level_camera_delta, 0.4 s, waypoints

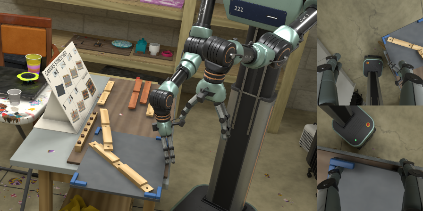R 143 852 1307, 22 97 6, 17 3 -99, 126, tips 0 -72 147, 12 74 147, -12 73 147. L 209 552 1003, 0 100 0, -83 0 56, 126, tips 0 75 145, 12 -74 147, -12 -74 147. Base. Camera 891, 6 45 89, 99 -13 0

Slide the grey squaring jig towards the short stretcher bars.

R503502507504503499500t500484493i500500499m500501500 L500500500500500500500 B500500500
